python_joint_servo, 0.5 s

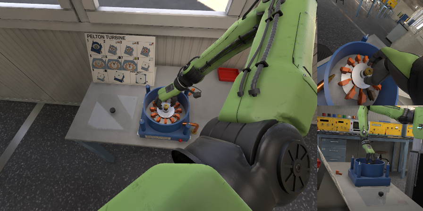R joints -53 116 116 8 65, 373 -294 137, 1 -3 -100, 48 87 -2, 40, tips 15 20 124, 24 74 126, 7 74 125, -10 40 66. Torso joints 706. Base. Head -37 57. Camera 105 -43 708, 43 -33 -84, -61 -80 0
arm.servo_j([-0.929, 2.027, 2.026, 0.138, 1.128])
arm.gripper.move(0.040)
arm.move_thumb(0.015, 0.020, 0.124)
arm.move_index(0.024, 0.074, 0.126)
arm.move_middle(0.007, 0.074, 0.125)
arm.move_ring(-0.010, 0.040, 0.066)
torso.move(0.706)
base.move(0.000, 0.000, 0.000)
head.move(-0.651, 1.000)

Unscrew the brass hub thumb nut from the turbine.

arm.servo_j([-0.898, 1.905, 2.132, -0.140, 1.343])
arm.move_thumb(0.015, 0.019, 0.124)
arm.move_middle(0.007, 0.075, 0.125)
